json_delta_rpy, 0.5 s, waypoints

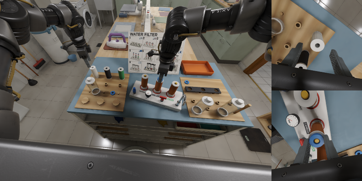R 533 -105 1043, -1 0 -100, 97 -25 -1, 32. L 654 377 1033, 0 0 -100, 94 35 0, 66. Camera 124 6 1460, 59 5 -80, 9 -100 0

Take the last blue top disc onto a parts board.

{"right": {"position": {"x": -0.3, "y": -1.0, "z": 18.6}, "rotation": {"roll": 0.0, "pitch": -0.1, "yaw": 0.0}, "grip": 0.00}, "left": {"position": {"x": 0.1, "y": -0.1, "z": 0.0}}}
